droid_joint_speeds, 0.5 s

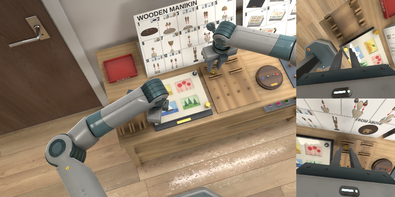R joints 92 32 -110 77 96 -72 44, 708 -238 64, 0 0 -100, 1 -100 0, 30. L joints 72 24 -76 106 76 -101 147, 558 62 102, 0 0 -100, 93 -37 0, 29. Torso joints 667. Base. Camera 218 136 1233, 35 -5 -94, -28 -96 -5

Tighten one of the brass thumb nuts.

[-0.12, -0.02, -0.01, -0.05, -0.08, 0.09, 0.02, 0.77, -0.11, 0.00, -0.06, -0.03, -0.14, 0.10, -0.03, 0.78, 0.000, 0.000, 0.000, 0.000]
